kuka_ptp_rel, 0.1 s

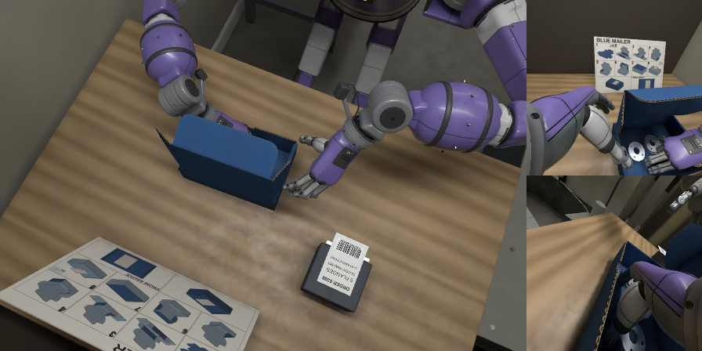R joints 76 54 -53 103 96 -69 -55, 461 -162 815, 1 3 -100, 3 100 3, 96, tips 15 -10 122, 24 105 125, 6 107 125, -10 40 66. L joints 119 46 -84 123 59 -61 103, 510 9 989, -2 -60 -80, -99 -10 10, 90, tips 15 6 125, 21 -99 125, 4 -99 125, -12 -99 122. Torso joints 369. Base. Camera 784 54 1792, -27 -12 -96, -38 92 -1

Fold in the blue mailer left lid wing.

R: PTP_REL {A1 0.58, A2 0.23, A3 0.34, A4 0.69, A5 0.26, A6 -0.61, A7 0.81}
R: GRIP(90.2)
R: SET_thumb({thumb_x 0.0, thumb_y 1.7, thumb_z 0.5})
R: SET_index({index_x 0.0, index_y -1.0, index_z 0.0})
R: SET_middle({middle_x 0.0, middle_y -2.6, middle_z -0.3})
L: PTP_REL {A1 0.02, A2 0.06, A3 0.02, A4 0.15, A5 -0.04, A6 -0.05, A7 0.09}
L: GRIP(89.5)
